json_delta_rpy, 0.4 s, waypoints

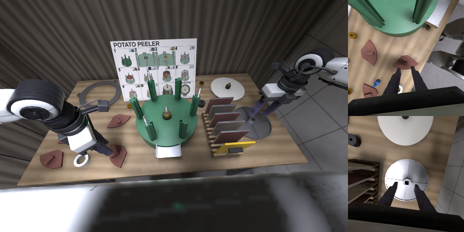R 434 -416 79, 0 0 -100, 2 -100 0, 58. L 299 241 102, -1 0 -100, -83 -56 0, 36. Base. Head -3 56. Camera 141 -4 525, 56 -3 -83, -5 -100 0

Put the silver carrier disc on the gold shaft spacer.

{"right": {"position": {"x": 0.0, "y": -0.1, "z": -2.8}}, "left": {"position": {"x": -0.6, "y": 0.0, "z": -33.7}, "rotation": {"roll": 0.0, "pitch": -0.2, "yaw": -2.0}}, "base": {"forward": -0.1, "left": 0.0, "turn_left": 0.0}, "head": {"pan": 0.1, "tilt": 0.0}}
